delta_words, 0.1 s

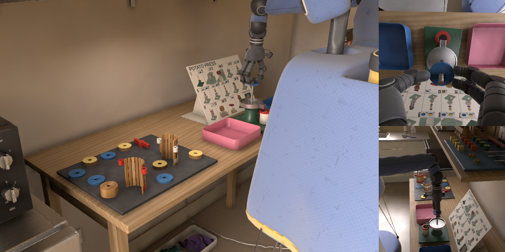R 298 443 1655, -2 100 2, -70 0 -71, 46, tips 0 -36 160, 15 32 161, -15 33 161. Base. Camera 645, 0 37 93, 100 0 0

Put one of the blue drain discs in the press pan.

R down 14 away 1 tipnear 1 tipright 1 close 15t500506498i500496499m500495499 B500500500
